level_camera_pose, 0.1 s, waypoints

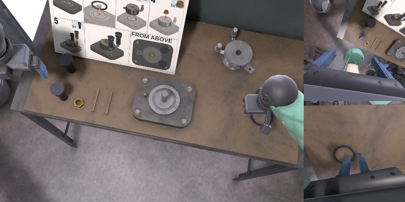R 332 1000 263, 0 100 0, -100 0 -2, 24. L -329 770 304, 0 100 0, 100 0 2, 110. Camera 1047, 1 96 29, 100 -1 0
R583750316500600500400500498024 L418693326500600500600500502110

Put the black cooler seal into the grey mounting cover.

R583753316500600500400500498024
